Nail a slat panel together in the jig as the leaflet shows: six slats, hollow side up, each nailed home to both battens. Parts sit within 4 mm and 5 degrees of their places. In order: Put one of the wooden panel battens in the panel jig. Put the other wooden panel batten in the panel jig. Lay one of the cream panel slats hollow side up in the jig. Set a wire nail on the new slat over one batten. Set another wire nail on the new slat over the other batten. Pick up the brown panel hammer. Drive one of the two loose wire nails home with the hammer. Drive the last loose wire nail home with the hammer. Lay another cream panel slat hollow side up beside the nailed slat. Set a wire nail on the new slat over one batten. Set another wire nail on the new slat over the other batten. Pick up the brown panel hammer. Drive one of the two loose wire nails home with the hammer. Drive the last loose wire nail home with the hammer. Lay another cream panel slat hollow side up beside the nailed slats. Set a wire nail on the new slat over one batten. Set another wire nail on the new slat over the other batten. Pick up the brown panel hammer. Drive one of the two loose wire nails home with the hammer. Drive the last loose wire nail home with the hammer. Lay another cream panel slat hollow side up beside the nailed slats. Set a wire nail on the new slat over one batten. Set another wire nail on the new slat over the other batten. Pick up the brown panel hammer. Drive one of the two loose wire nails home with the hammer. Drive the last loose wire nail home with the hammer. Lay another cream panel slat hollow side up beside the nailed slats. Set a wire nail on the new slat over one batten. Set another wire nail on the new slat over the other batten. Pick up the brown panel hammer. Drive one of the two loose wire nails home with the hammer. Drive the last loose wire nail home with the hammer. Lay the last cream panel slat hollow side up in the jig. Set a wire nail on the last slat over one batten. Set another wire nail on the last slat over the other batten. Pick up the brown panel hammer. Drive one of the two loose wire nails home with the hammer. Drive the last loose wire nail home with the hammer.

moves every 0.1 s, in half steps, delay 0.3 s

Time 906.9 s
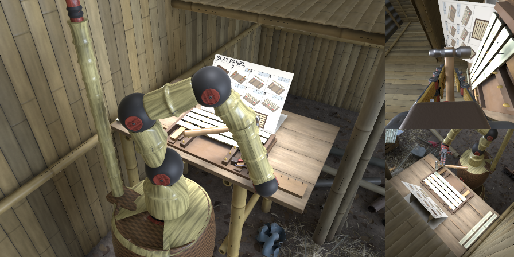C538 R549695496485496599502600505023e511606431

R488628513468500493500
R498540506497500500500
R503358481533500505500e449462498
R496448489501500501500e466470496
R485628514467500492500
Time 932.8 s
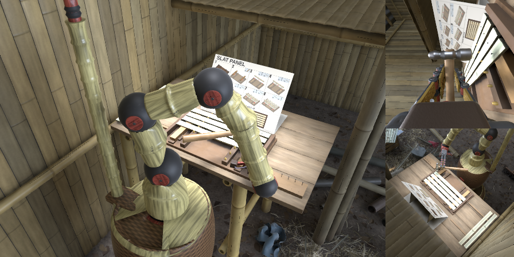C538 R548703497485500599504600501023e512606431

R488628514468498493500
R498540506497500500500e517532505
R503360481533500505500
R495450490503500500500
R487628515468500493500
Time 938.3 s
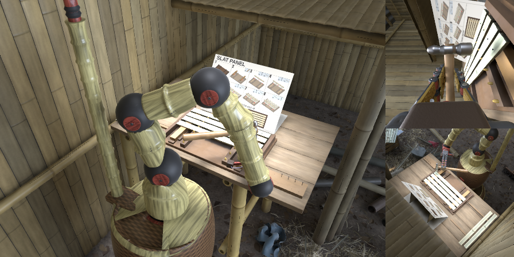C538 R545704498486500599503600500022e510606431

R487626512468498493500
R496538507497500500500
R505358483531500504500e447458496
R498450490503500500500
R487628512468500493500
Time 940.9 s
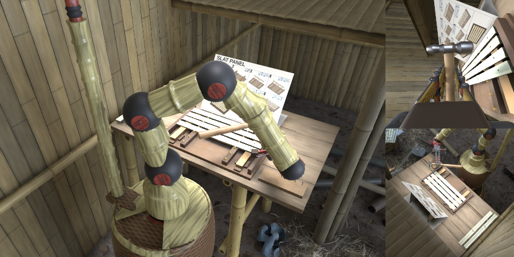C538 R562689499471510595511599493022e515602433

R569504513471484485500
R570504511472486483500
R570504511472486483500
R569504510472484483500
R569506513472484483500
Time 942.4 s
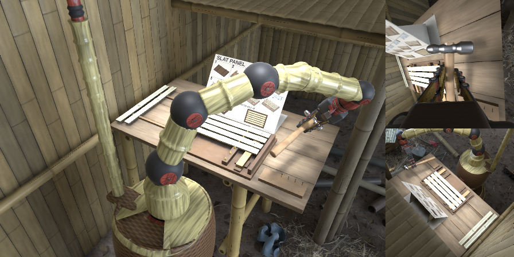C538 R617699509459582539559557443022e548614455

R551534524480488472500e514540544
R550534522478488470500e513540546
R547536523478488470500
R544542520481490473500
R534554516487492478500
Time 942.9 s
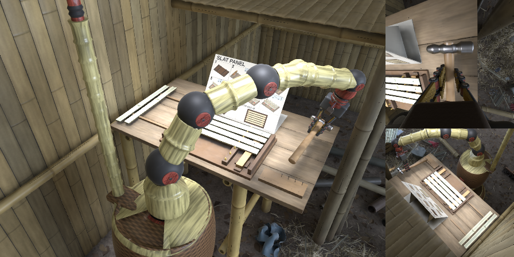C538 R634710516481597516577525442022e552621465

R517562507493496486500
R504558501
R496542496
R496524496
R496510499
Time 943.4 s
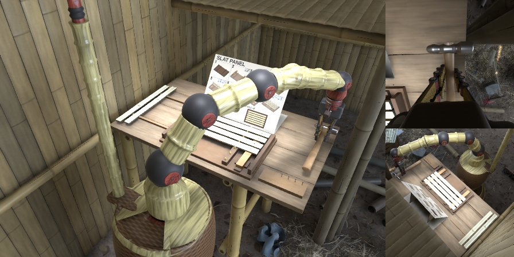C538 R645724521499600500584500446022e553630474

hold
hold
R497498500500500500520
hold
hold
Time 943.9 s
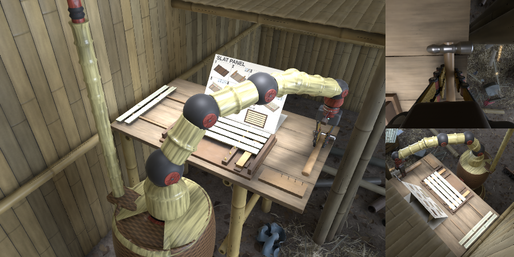C538 R645731521500600500584500446022e554633475

hold
hold
R497498497
hold
hold
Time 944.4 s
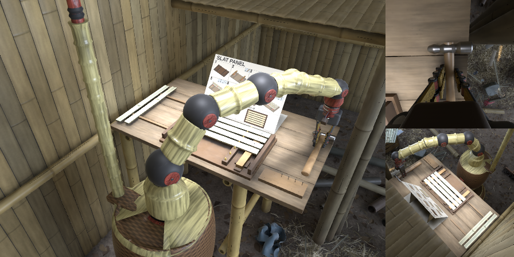C538 R645731521500600499584500446027e554633475

hold
hold
R497484497
R497466500
R505446510
R511438521500502500500
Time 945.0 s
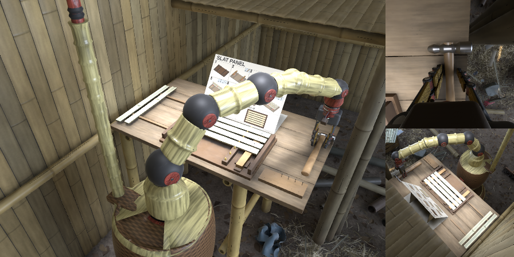C538 R645731521500600500584500446042e554633475

R514448523500504500500
R511468521500504500500
R504484511
hold
hold
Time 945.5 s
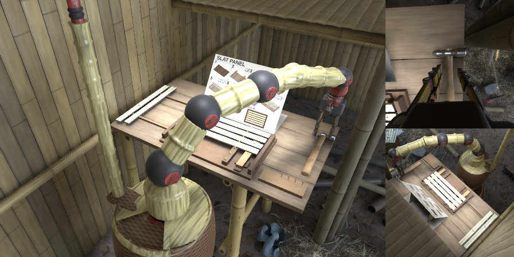C538 R647719525500600500583500444042e555631476

hold
hold
hold
hold
hold
R501510501
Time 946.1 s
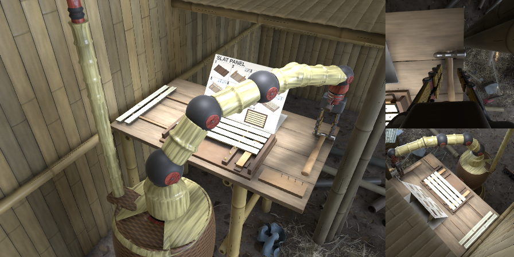C538 R648718526500600500583500444042e556632477

R506528502
R504540501
R500540500
R496534499
R496528499
R496516499
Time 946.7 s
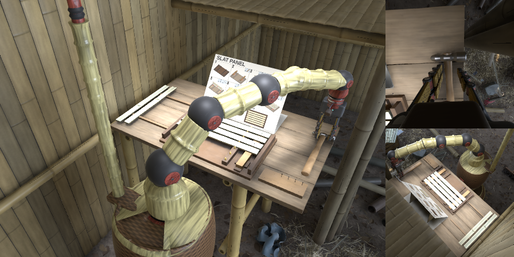C538 R649725526500600500583500444042e557636478

hold
hold
R499494499500500500460
R499496499500500500460
R499498499500500500460
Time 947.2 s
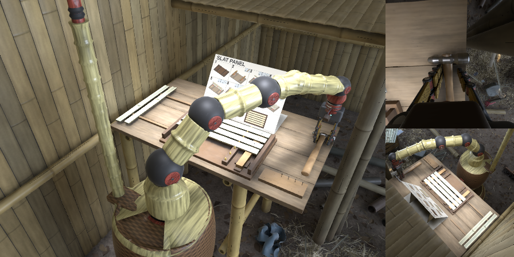C538 R649731526500600500583500444042e558638478

R496496499
hold
R497494500501500499460
hold
hold
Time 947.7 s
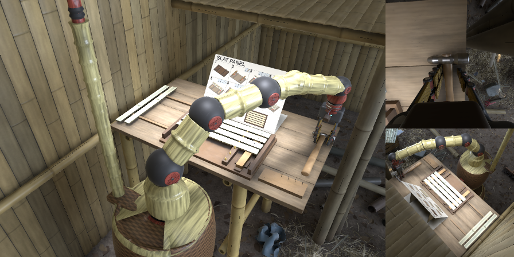C538 R649730526500600500583500444038e558638478

hold
hold
hold
R497496497500502500500
hold
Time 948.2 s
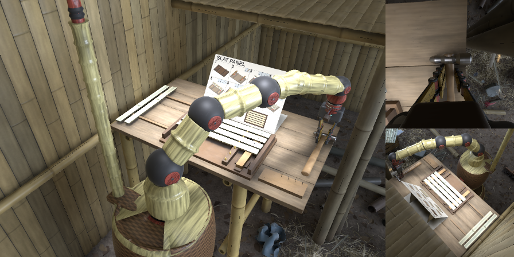C538 R649730526500600500583500444024e558638478

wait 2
R496474499
R494450498
R487420494504502504500
R472406486508504509500
R456416477515506516500
R441434470521508524500
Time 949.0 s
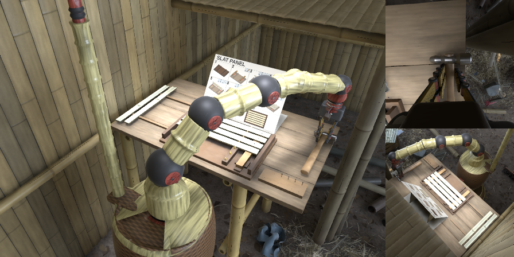C538 R649729526500600500583500444024e557636477

R434450463525510530500
R432452462523510531500
R430452462523510531500
R428450466525510530500
R427454468525510530500
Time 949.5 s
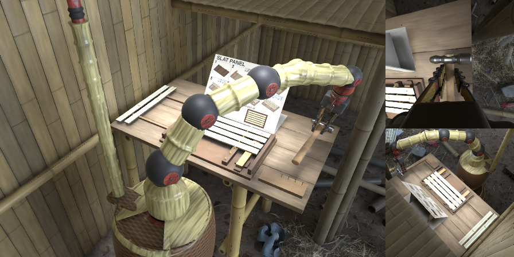C538 R637710520484598515577522440024e553623468

R425456474523510531500
R417460480525508530500
R406462489526508528500
R395466498526506525500
R387468507526504525500
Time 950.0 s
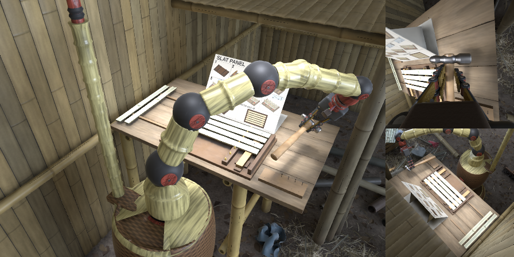C538 R619699511462585538561553442024e547613455

R385474516524504524500
R385478519524504524500
R385478521525504523500
R384478520525504522500
R384478520525504522500
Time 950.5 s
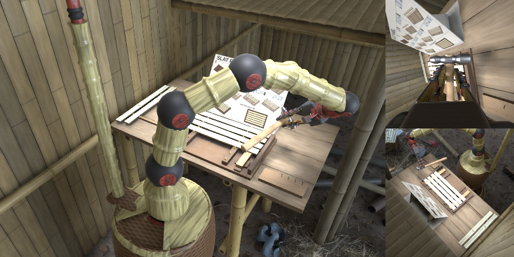C538 R592693512449564558544577454024e535604448

R385478519525504522500
R386478520525504522500
R386478520525504522500
R385478521527504524500
R385480524525504522500
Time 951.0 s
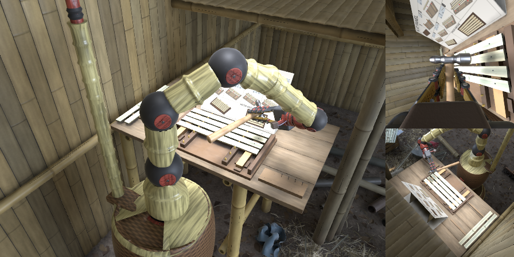C538 R562688517442538572526592471024e521599446

R385482524522502520500
R385484527521500516500
R387484531519500514500
R389484532516498512500
R390484531518498510500
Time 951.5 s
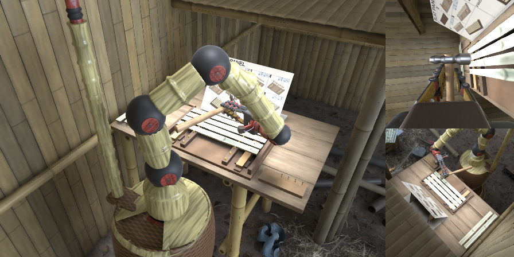C538 R533684524441511580507599492024e510597446

R390486531518498510500
R391488532518500510500
R397488532515500510500
R418488524512498508500
R444490512509498505500
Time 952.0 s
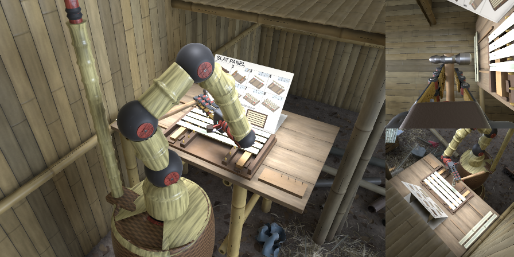C538 R507682532441493580497600506024e500597449

R475494504
R493496499
Re478522480
R500494497501500501500
hold
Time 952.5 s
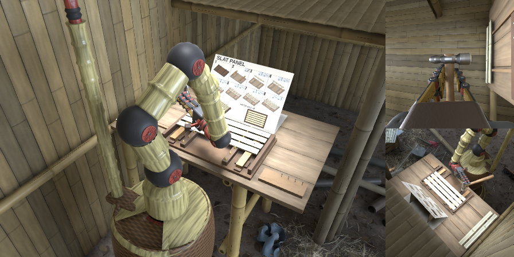C538 R485680539442481579491598517024e494598453

Re488512492
hold
R500496497
hold
hold
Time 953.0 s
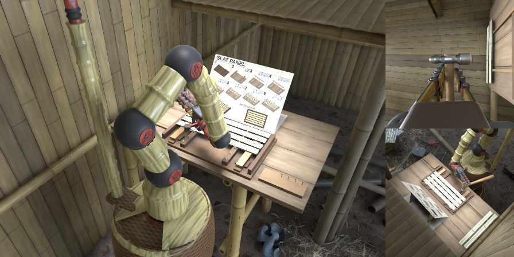C538 R485680539442481579491598517024e492599452

hold
hold
R503494497
R504494496
Re497508497
R501496499501500501500
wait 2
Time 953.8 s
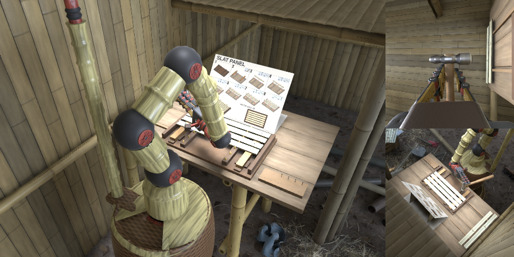C538 R485680539441481579491598517024e492600451

R501494493
R498516493499500499500
R491628510476500482500
R486708525460502473500
R496550504490500496500e511518512
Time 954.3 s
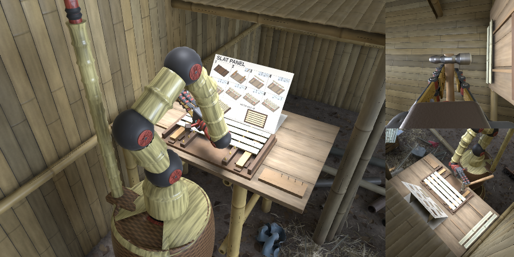C538 R485680539442480579490598517024e492600451

R511358478524500518500e456462448
R500448484504500501500e479474476
R485628508475500480500
R498544509496500499500
R516362485527500521500
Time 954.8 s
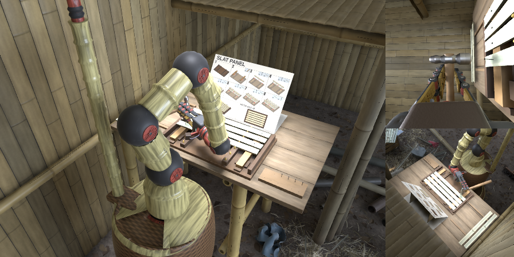C538 R485691540441489580495599510024e494604453

R502448486506500502500
R483626504476500482500
R496540504496500499500
R517340483530500524500
R512312468531498522500
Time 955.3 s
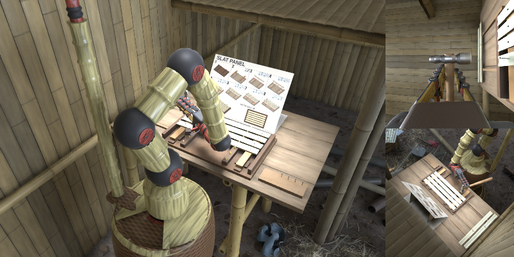C538 R485688540441487580495599512024e494602453

R500412476
hold
hold
hold
hold
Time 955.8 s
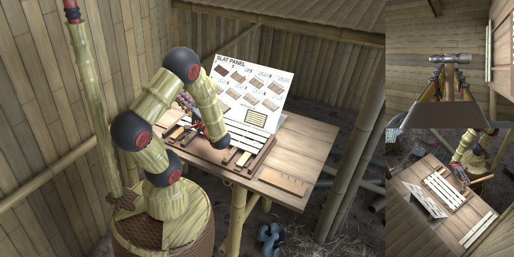C538 R484680537441481579491598517023e492600450

hold
hold
hold
R503498500
R500522503496500496500
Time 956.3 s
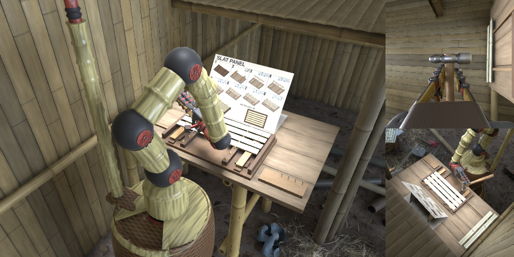C538 R485680538441480578490598518023e492600451

R491632519475502480500
R485710526460502470500
R496552504490500494500e508520512
R511358478524500518500
R500448484504500504500
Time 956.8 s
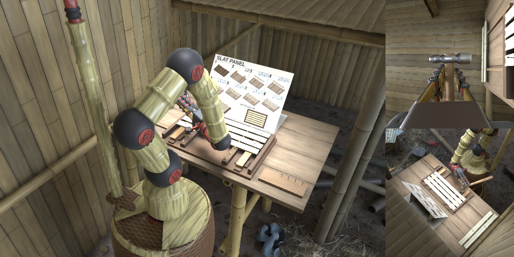C538 R484691540441489580496599511023e495603455

R485630508476500482500
R498544509496500499500
R515364486525500520500
R502448486503500503500
R483626504476500482500
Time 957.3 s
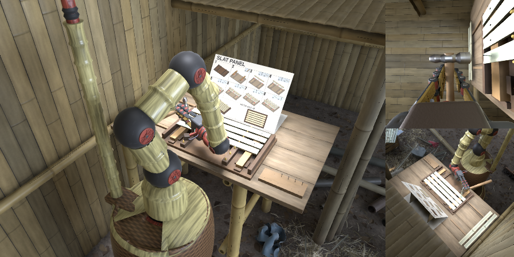C538 R483704540440499580502600503023e498608458

R496542504496500499500e514528518
R516362485525500520500
R502448486503500503500
R483628504475500480500
R496542504497500500500
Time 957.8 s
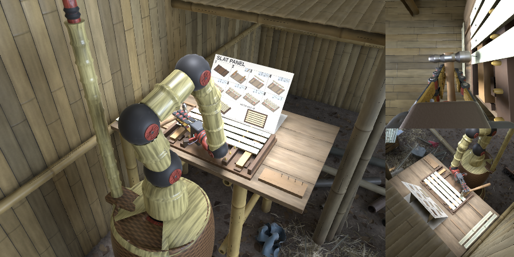C538 R482707541440500580502600502024e498609459

R516360485527500521500
R502448489503500503500
R483626504475498480500
R495542503496500499500
R516362485525500520500
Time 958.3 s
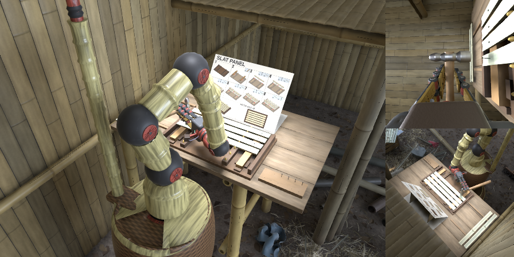C538 R485693540442489580495599510023e495604455

R502448489504500501500
R485626505476498479500
R496542504496500499500e512528516
R516340482530500524500
R512314468530500524500
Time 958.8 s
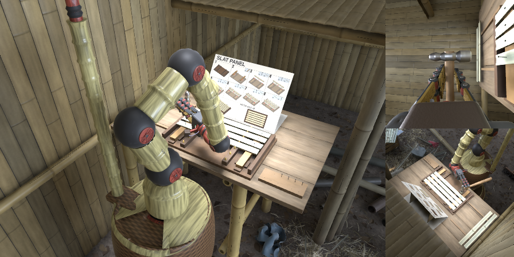C538 R484693539441492580498600508023e495603454

R501414477
R501484496507498504500
hold
R501494499
hold
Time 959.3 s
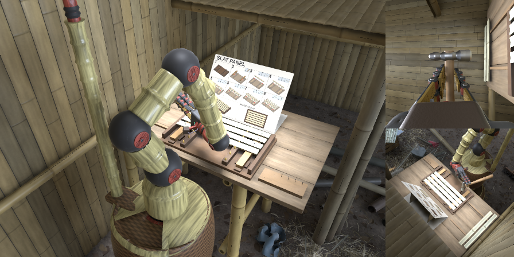C538 R484682537442481579491598517023e491601450

hold
hold
hold
R499498501499500499500
R495522506493500496500
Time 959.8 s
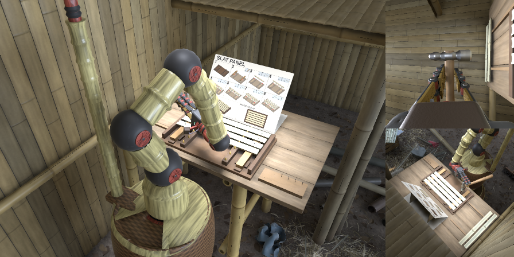C538 R484682537441480578491598518023e492601451

R488632519472502481500
R484710524458502469500
R497552503490500494500
R510358480524500518500
R502452486503502503500
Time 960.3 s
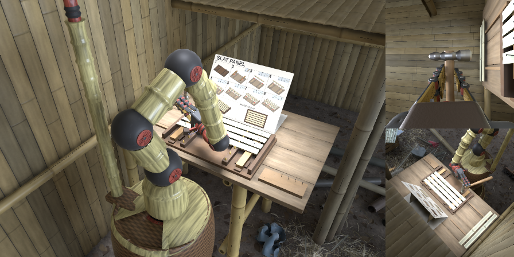C538 R483693540441491580497600509023e494604454

R486630507475500480500
R498544506497500500500
R512362487527500521500
R503450487503500503500
R485628502475498480500
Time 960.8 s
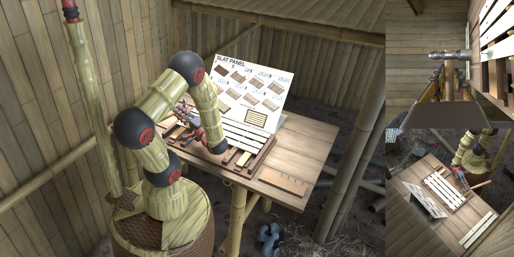C538 R481706540441502581504600500023e497607458

R497544503496500499500
R512362487525500520500e462466453
R502450489503500503500
R485626502476498479500
R497542503496500499500
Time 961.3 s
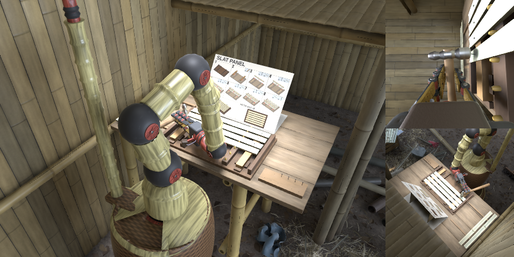C538 R482706541441498581501600503023e499609459

R515360486525500520500
R502450489503500503500
R483628504475500480500
R496542504496500499500
R513360485525500520500
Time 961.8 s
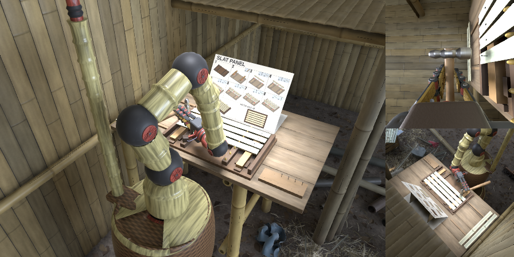C538 R483695540441492581497600508023e494604454

R503452487502500504500
R485628502475498480500
R496540504496500499500
R513360488525500520500e462464453
R502452489504500504500
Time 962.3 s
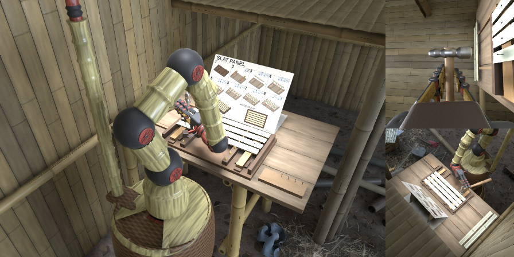C538 R482695539441495581500600506023e494603454

R485626502478498480500
R497540503496500499500
R513360485525500520500
R502452489502500504500
R483626504475500480500
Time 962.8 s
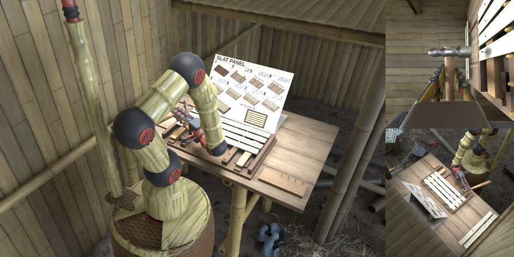C538 R480707539440501580504600501023e497609458

R497540503496500499500
R513360485525500520500
R504450490503500503500
R485626505476498479500
R496540502496498499500
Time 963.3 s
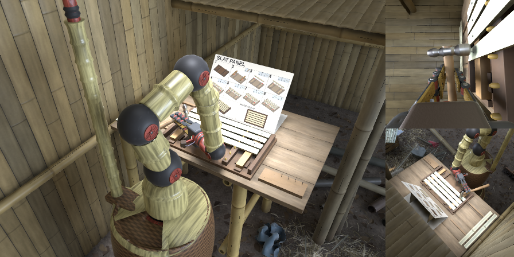C538 R480707540441499581502600503023e498609459

R512360484525500520500
R503452487503500503500
R485628505476500479500
R496540504496500499500
R515336484530500524500
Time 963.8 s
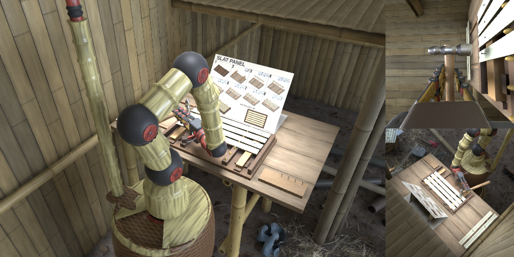C538 R482696539441492581497600507023e495604455

R512314471530498524500e448442435
R501412477e474484472
hold
R503494503
hold
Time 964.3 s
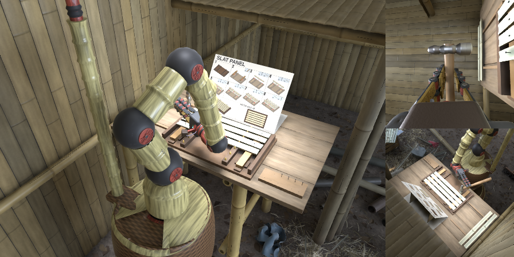C538 R482686537441486580494599513022e491601451

hold
R500492494503500500500
hold
hold
R494494498500500497500
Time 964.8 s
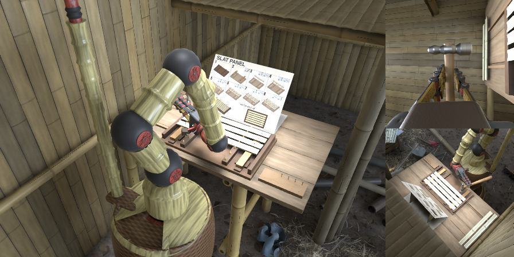C538 R482684537441483579492599515022e491601451

R486516501494502492500
R480628514473502479500
R484710521460502470500
R499552504490500494500
R512358481522500517500
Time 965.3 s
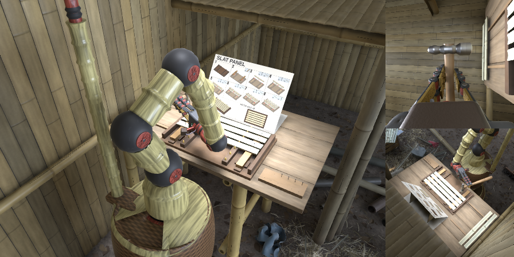C538 R480685537441486579494599514022e490601450

R499450486503500503500
R486630504478500480500
R498544506497500500500
R512362487525500520500e461464450
R502450489503500503500
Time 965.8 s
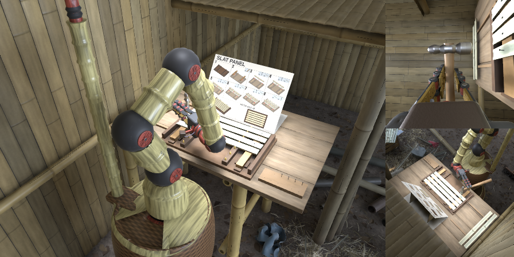C538 R480692538441493581499600507022e492602452

R485628502476498479500
R496546504496500499500
R513364488525500520500
R502450489503500503500
R485628502478498480500
